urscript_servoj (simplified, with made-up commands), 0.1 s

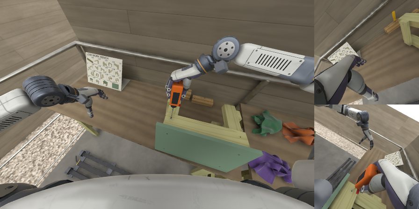R joints 99 52 -91 114 121 -55 -15, 427 -76 437, -21 14 -97, 26 96 8, 37, tips 11 18 128, 22 69 128, 0 70 132, -10 43 56, -22 41 51. L joints 29 79 -29 133 63 -67 37, 443 291 348, 0 0 -100, -97 26 0, 96, tips 15 13 123, 21 -106 124, 4 -106 126, -12 -107 121, -28 -105 102. Torso joints 820. Base. Head 0 52. Camera 123 0 765, 62 0 -79, 0 -100 0
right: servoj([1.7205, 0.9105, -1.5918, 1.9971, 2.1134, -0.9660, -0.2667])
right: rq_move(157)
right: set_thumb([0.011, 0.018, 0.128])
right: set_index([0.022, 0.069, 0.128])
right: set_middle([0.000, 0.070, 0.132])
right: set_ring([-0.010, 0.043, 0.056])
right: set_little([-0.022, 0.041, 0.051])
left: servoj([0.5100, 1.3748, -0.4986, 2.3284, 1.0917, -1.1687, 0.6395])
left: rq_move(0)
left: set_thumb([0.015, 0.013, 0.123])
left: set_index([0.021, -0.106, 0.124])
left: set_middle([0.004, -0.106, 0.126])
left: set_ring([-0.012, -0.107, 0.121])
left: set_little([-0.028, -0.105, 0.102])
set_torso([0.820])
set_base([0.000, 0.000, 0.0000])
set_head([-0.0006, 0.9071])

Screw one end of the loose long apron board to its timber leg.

right: servoj([1.7014, 0.9121, -1.6103, 2.0016, 2.0902, -0.9481, -0.2639])
right: rq_move(196)
right: set_thumb([0.014, 0.036, 0.126])
right: set_index([0.021, 0.062, 0.127])
right: set_middle([0.002, 0.058, 0.128])
right: set_ring([-0.011, 0.043, 0.056])
left: servoj([0.5169, 1.3645, -0.5000, 2.3215, 1.0929, -1.1783, 0.6337])
set_torso([0.819])
set_base([0.000, 0.000, -0.0001])
set_head([-0.0029, 0.9071])
